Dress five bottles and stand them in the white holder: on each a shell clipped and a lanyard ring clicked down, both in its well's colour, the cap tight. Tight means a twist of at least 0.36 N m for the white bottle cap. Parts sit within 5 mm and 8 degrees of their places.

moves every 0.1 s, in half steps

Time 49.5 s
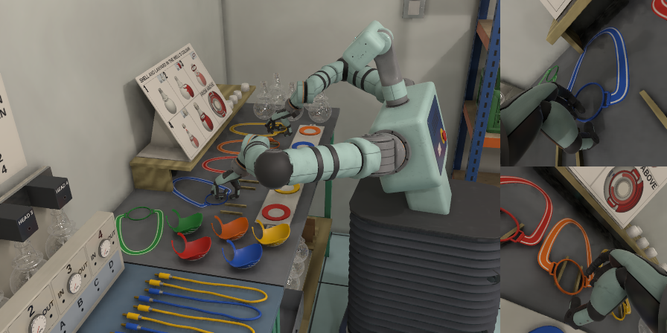C528 R522690662500600500413500549027t513512591i513567591m505537562e590644709 L477701572500600500600500501009t514476591i514445592m505463562e513637500

L502512500
hold
hold
hold
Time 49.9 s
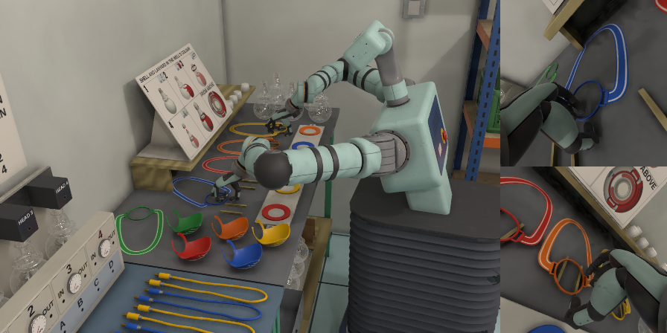C528 R523690662500600500413500549027t513512591i513567591m505537562e590644709 L477703572500600500600500503009t514476590i515446591m505463562e512638501

Li500499501
Lt500497500i500502501
L504500500t500495500i500504501
hold
Li500504500
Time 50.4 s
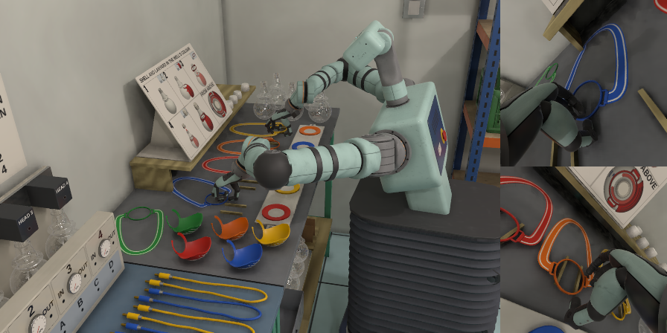C528 R523690662500600500413500549027t513512591i513567591m505537562e590644709 L477703572500600500600500503003t514472590i515449591m505463562e512638501

Li500504501
Li500504501
L502498498t500498500i500504501
L502496500t500497500i500504500
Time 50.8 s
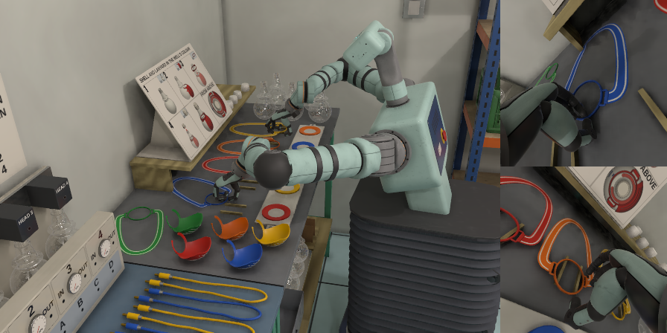C528 R523690662500600500413500549027t513512591i513567591m505537562e590644709 L477703572500600500600500503000t514471590i515453591m505463562e512638501

L502494500t500496500i500504500
L502490498t500496500i500504500
L502486498t500496500
L502486498t500500499i500501499
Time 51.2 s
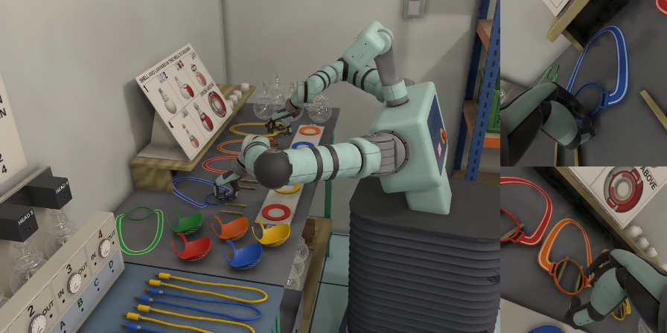C528 R523690662500600500413500549027t513512591i513567591m505537562e590643709 L477701572500600500600500503000t514467591i516455593m505463562e512637501

L504488498500504500500t501498498i501503497m500500498
L508490497500506500500m500500497
L510494493500506500500t501496498i501504498
L512494493500508500500m500500497
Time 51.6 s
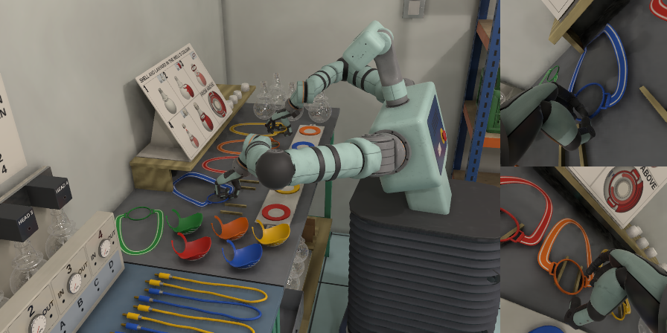C528 R523690662500600500413500549027t513512591i513567591m505537562e590643709 L479700571500600500600500499000t514468590i516456592m505463559e514637499

L514494493500510500500t501497499i500503499
L514496493500510500500m500500497
L512496493500510500500i500504498
L512496493500510500500t502496498m500500498
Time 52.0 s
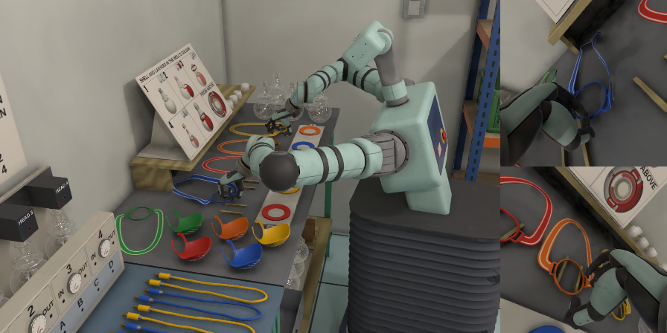C528 R523690662500600500413500549027t513512591i513567591m505537562e590643709 L481700569500600500600500491000t513468591i516455592m505463556e516636495

L508496495i501505497m500500498
Lt502494497i501506497m500500498
Lm500500498
Lt503493496i502507496
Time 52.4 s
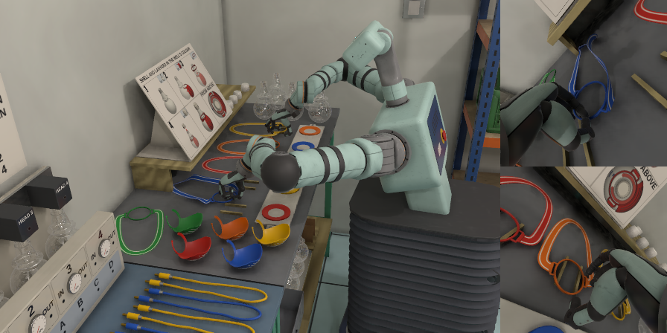C528 R523690662500600500413500549027t513512591i513567591m505537562e590643709 L481700569500600500599500489000t513468591i516455592m505463554e516636494

Lm500499498
hold
Lt501495498i499506496
Lt501497499i498505497
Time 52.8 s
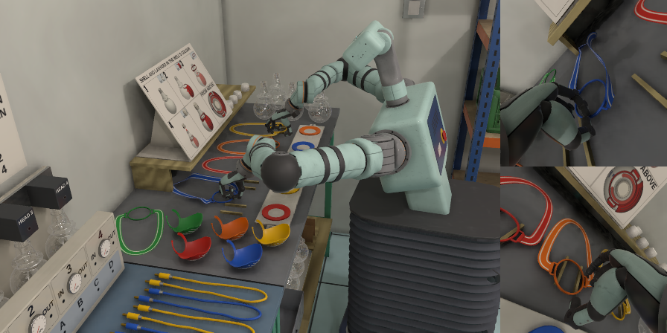C528 R523690662500600500413500549027t513512591i513567591m505537562e590643709 L481700569500600500599500489000t514467590i518456592m505462553e516636494

Lt501498499i498504497m500501501
L504500496i499504498m500501503
L504504494t502498499i499503498
L504506494m500500503
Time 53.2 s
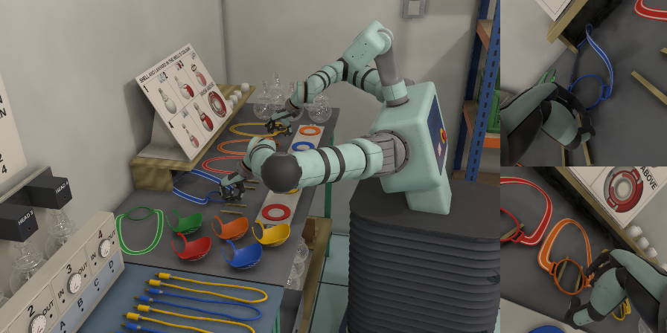C528 R523690662500600500413500549027t513512591i513567591m505537562e590643709 L482701568500600500599500489000t515467590i516457592m505463555e517636494

L504504494t500497499i500503499
L502502496i501503499m500500501
Li501503498m500500499
Lt501496498i501504497
Lt501496498
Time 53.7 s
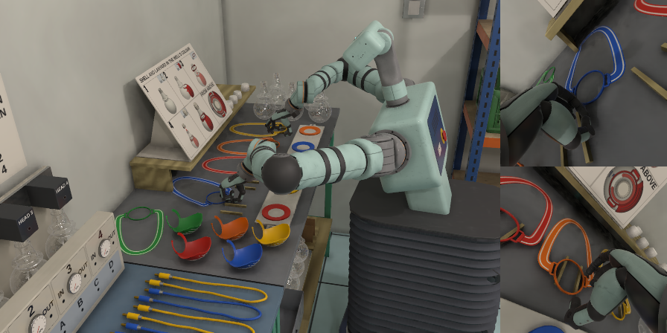C528 R523690662500600500413500549027t513512591i513567591m505537562e590644709 L482702568500600500599500489000t514466590i517458591m505463556e517637493

Li500503498m500500499
L504500500t501499499i500500499m500500501
L506502500t500503500i499495500m500500505
L508502499t500506501i499492501m500501506
L506500498t500505501m500500505
